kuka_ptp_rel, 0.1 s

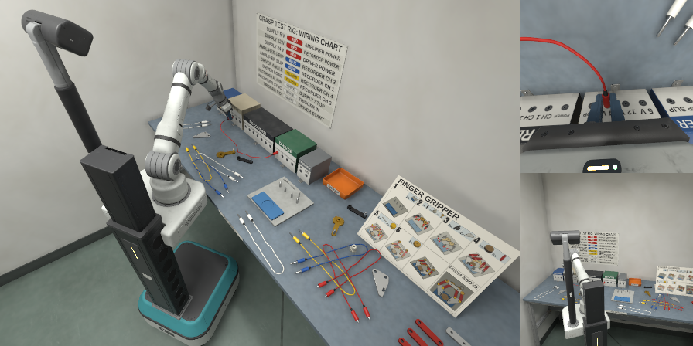R joints -11 48 84 -23 35 57, 739 78 80, 30 -17 -94, 48 88 -1, 12. Torso joints 519. Base. Camera -568 -684 1015, 67 29 -68, 40 -92 1

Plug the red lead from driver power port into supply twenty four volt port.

PTP_REL {A1 -0.04, A2 0.35, A3 -0.24, A4 -0.08, A5 -0.08, A6 0.13}
GRIP(0.3)
